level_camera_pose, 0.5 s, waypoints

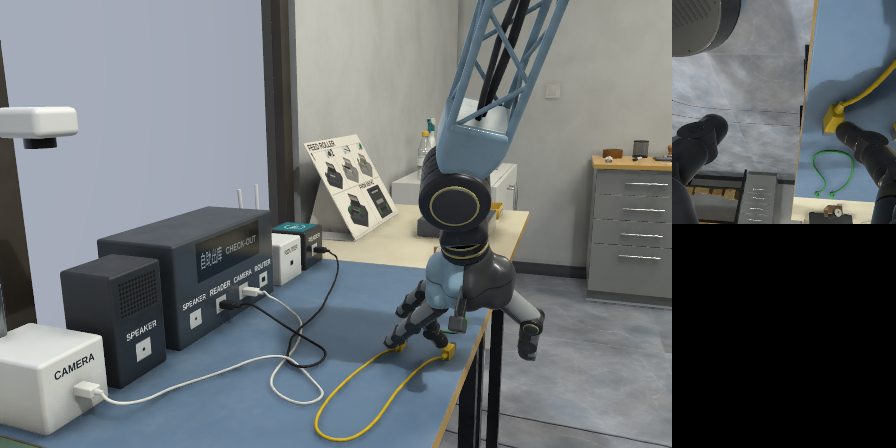R 203 344 783, 24 88 41, -90 4 44, 100, tips 0 -64 176, 30 125 157, 0 59 178, -30 125 156. Camera 382, 0 21 98, 100 1 0
R551586446524588541410504544100t500500500i500500500m500500500r500500500

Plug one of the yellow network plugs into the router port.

R551583446524588540410505544127t500487500m500516500
